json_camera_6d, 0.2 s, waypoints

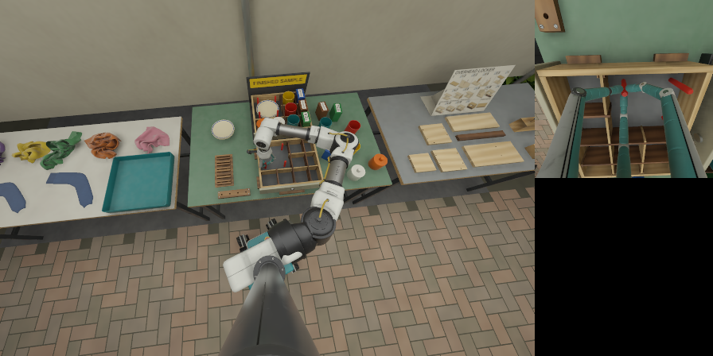R -13 -88 1105, 2 33 94, 42 -86 30, 7, tips 0 -8 198, 9 5 199, -10 6 198. Base. Camera 1082, 0 -36 -93
{"arm": {"position": [-0.013, -0.088, 1.105], "rotation": [-0.908, -0.388, 0.157, 0.418, -0.859, 0.296], "gripper": 0.007, "thumb": [0.000, -0.008, 0.198], "index": [0.009, 0.005, 0.199], "middle": [-0.010, 0.006, 0.198]}, "base": [0.000, 0.000, 0.000]}

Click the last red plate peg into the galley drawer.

{"arm": {"position": [-0.013, -0.087, 1.106], "rotation": [-0.908, -0.388, 0.159, 0.419, -0.859, 0.295], "gripper": 0.005, "thumb": [0.000, -0.009, 0.198], "index": [0.010, 0.005, 0.199], "middle": [-0.011, 0.006, 0.198]}, "base": [0.000, 0.000, 0.000]}
